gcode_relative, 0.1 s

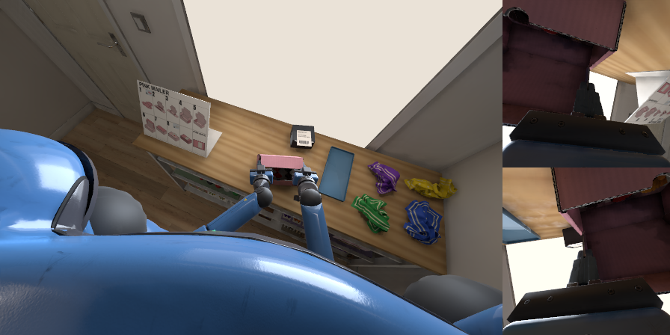R 540 -111 128, 87 14 -47, -14 99 3, 2. L 503 74 127, 86 21 -47, -26 97 -4, 2. Camera 92 16 874, 45 11 -88, 24 -97 0

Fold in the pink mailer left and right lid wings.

T1 G91 G1 X-1.1 Y-0.2 Z-2.1 A0.2 B-1.3 C-0.2 S0.0
T2 G91 G1 X-1.0 Y-0.2 Z-2.1 A0.4 B-1.0 C0.2 S0.0
